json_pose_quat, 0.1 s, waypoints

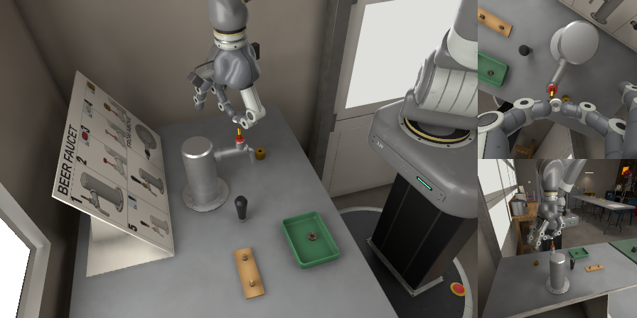R 433 -202 219, 1 -1 -100, 27 -96 1, 12, tips 0 -20 158, 30 100 174, 0 15 160, -30 100 174. Camera 647 355 678, -25 -67 -70, -91 41 -6
{"arm": {"position": [0.433, -0.202, 0.219], "rotation": [0.007, 0.991, 0.134, 0.002], "gripper": 0.012, "thumb": [0.000, -0.020, 0.158], "index": [0.030, 0.100, 0.174], "middle": [0.000, 0.015, 0.160], "ring": [-0.030, 0.100, 0.174]}}

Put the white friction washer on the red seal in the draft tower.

{"arm": {"position": [0.434, -0.195, 0.209], "rotation": [0.002, 0.990, 0.138, 0.000], "gripper": 0.000, "thumb": [0.000, -0.017, 0.156], "middle": [0.000, 0.010, 0.157], "ring": [-0.030, 0.101, 0.173]}}
